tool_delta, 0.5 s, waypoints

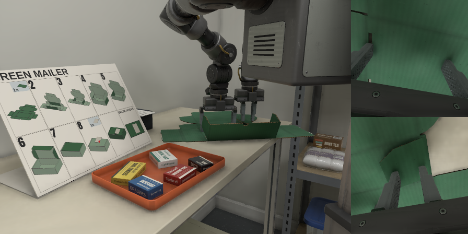R 299 276 1120, 0 100 0, 100 0 9, 31. L 161 293 1032, 0 100 0, 100 0 9, 109. Base. Camera 308, 0 23 97, 100 1 0

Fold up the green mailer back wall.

R501495481500500500499 L500499504500500501460 B500500500
